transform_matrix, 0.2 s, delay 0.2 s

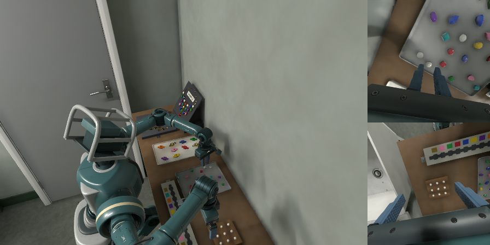R 353 -326 237, 0 0 -100, 0 100 0, 110. L 521 103 50, 0 0 -100, -94 -34 0, 23. Base. Camera 157 -792 1124, 21 75 -63, 95 -31 -5
right matrix: -1.000 0.000 0.000 0.353 0.000 1.000 0.000 -0.326 0.000 0.000 -1.000 0.237; gripper: 0.110
left matrix: 0.345 -0.939 0.004 0.521 -0.939 -0.345 -0.004 0.103 0.005 -0.003 -1.000 0.050; gripper: 0.023
base: 0.000 0.000 0.000

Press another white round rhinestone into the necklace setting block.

left matrix: 0.357 -0.934 0.003 0.520 -0.934 -0.357 -0.004 0.103 0.004 -0.001 -1.000 0.024
